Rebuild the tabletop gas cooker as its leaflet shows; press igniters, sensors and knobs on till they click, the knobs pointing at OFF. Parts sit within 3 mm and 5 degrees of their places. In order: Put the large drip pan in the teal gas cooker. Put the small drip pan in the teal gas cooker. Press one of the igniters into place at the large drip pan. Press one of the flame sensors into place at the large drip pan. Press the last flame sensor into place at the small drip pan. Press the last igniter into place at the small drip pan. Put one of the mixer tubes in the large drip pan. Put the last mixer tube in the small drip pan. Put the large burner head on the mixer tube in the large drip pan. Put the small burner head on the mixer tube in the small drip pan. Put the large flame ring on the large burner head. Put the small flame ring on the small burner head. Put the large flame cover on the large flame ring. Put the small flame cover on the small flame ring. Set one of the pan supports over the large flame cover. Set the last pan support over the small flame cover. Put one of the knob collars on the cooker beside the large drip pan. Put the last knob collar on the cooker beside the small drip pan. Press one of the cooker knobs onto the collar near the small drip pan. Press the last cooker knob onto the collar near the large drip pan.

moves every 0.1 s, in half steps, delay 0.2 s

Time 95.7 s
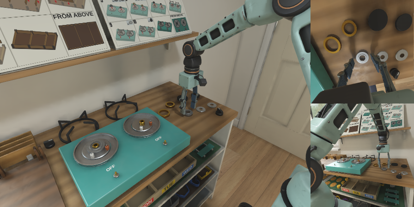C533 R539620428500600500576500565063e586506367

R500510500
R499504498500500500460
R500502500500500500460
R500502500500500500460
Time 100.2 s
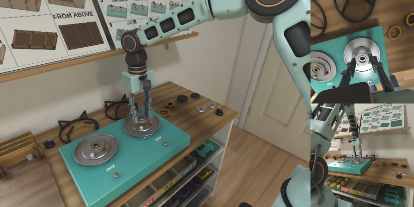C533 R487602390500600500576500565047e561504353

R501518498
R502518499
R500518500
R500512500
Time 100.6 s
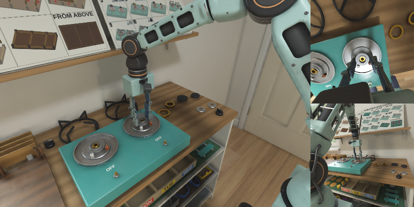C533 R487606390500600500576500565047e561504354

hold
hold
R500502500500500500514
R500502500500500500511
hold
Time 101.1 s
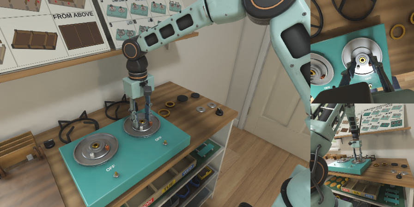C533 R487608390500600500576500565047e560505354

hold
hold
hold
R503478503e511496501
R507458508
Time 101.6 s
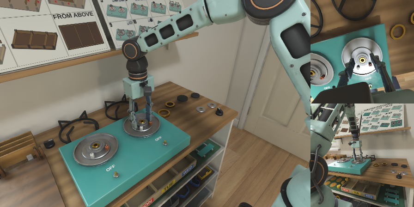C533 R487608390500600500576500565059e560505354

R516452526
R527460548500500500515
R542476571
R551490585
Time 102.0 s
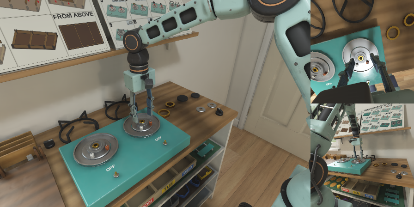C533 R488601393499600501576500565059e563503354

R556508588
R557520585
R553536580
R548552576
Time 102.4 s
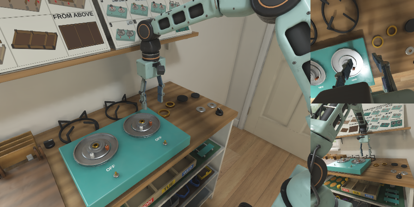C533 R499598410499600500576500565074e567505359

R535572554
R520578532e504532534
R508562514
R504540505
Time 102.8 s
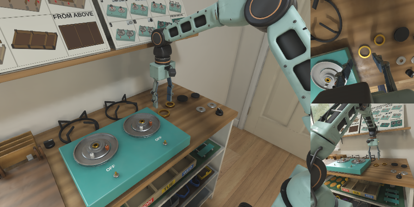C533 R509609425500600500576501565074e570512368

R500516500
hold
R500500500
hold
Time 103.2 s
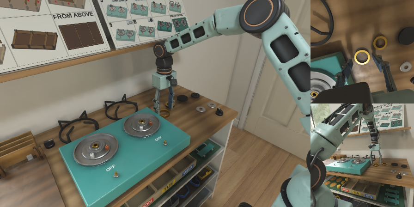C533 R510619427500600500576500565074e570516372

hold
R500508500
R498516501
R498520501
R498516501
R500510500
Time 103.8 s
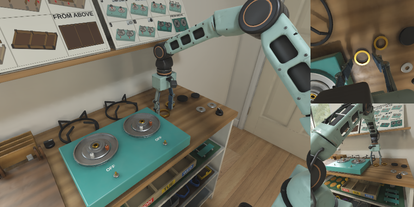C533 R510621427500600500576500565074e569516372

R500504500500500500460
R500502500500500500460
R501502502500500500460
R501502502500500500460
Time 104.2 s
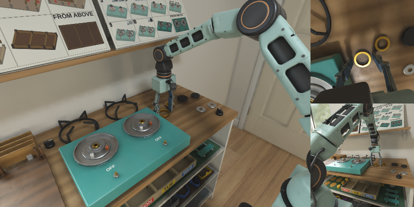C533 R510623428500600500576500565073e569517373

R500502500500500500490
R500502500500500500490
R500502500498500501490
hold
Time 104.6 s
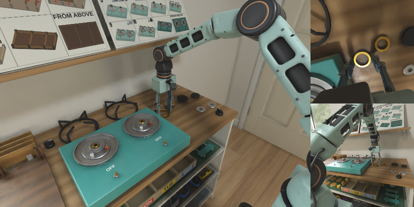C533 R510623428500600501576500565059e569517373

R500502500500500500500
hold
hold
R499484498
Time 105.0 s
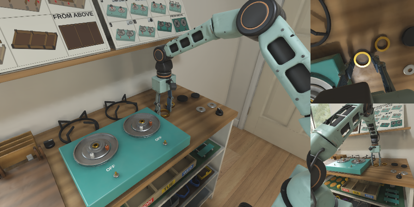C533 R510623428500600500576500565059e569517373

R499464498
R501446496
R504444493
R505464494
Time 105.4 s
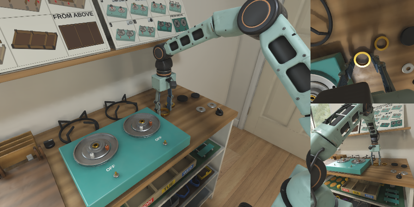C533 R510620427500600500576500565059e569516372

hold
R500500500
hold
hold
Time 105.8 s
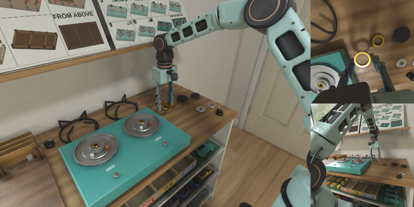C533 R511612426500600500576500565059e570512369

hold
R491486490
R478470475
R458466456
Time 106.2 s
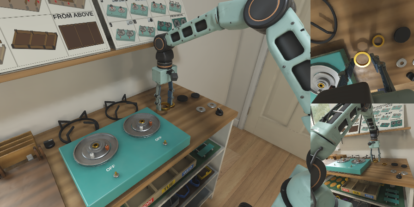C533 R510612426500600500576500565059e570512369

R442470438
R434472426
R431474424
R428478421e470496478
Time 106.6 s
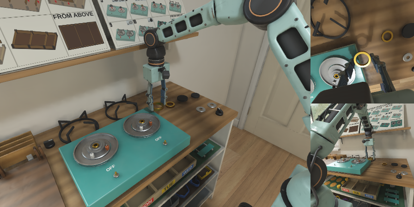C533 R499604413500600501576500565059e565508362

R428482419
R430486421498500501500
R431488423
R430492421
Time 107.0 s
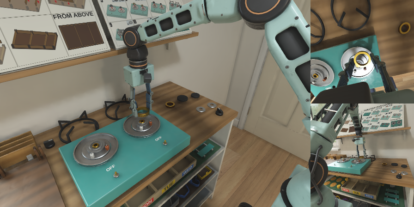C533 R485601398500600501576500565059e560508358

R428496421
R428500421
R429502423
R429500423
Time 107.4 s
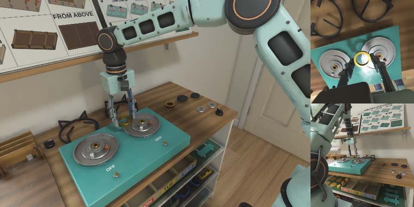C533 R469599380500600500576500565059e551509352

R433502424
R443508436
R458512452
R477514473
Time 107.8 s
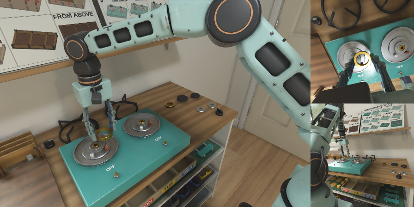C533 R454600363500600500576500565059e540514346

R491510490
R499506496
Re500504508
hold
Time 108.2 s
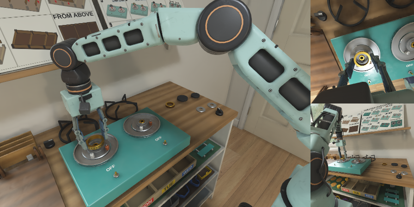C533 R450603358500600500576500565059e535517343

hold
hold
R500504500
R498510501
R500514500
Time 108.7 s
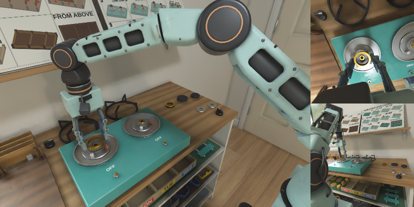C533 R450603358500600500576500565059e535518344

R499512498
R500506500
hold
R500504500500500500500
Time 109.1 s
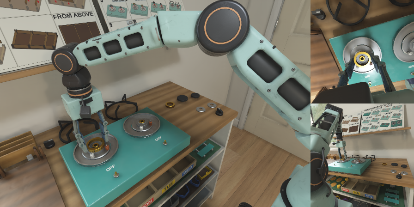C533 R450605358500600500576500565059e535518344

hold
hold
R498504501
R496504501500500500515
R496504501500500500511
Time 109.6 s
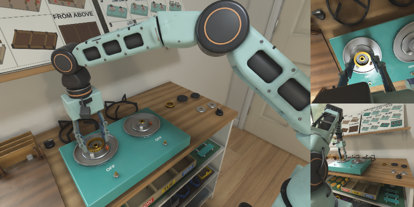C533 R450605358500600500576500565059e534518344

hold
hold
hold
hold
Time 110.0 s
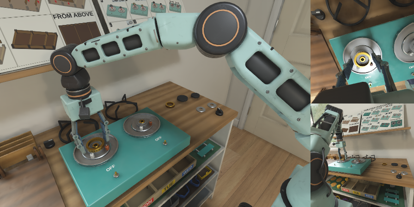C533 R449606358500600500576500565070e534519344

R504482505
R510466512
R523464529
R537472547502500501493
